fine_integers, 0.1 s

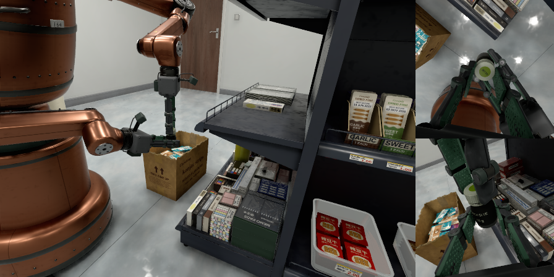R 488 237 464, 26 91 -32, 96 -28 0, 37. L 488 240 523, 0 0 -100, 39 -92 0, 35. Camera 906 -386 802, -36 85 -40, 91 41 5
48847,23675,46369,-16797,-12607,-12079,3676,48849,24017,52294,30772,6296,51,3504

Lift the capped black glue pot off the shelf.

48807,23678,46416,-16770,-12608,-12090,11,48730,23952,52141,31377,1338,53,26
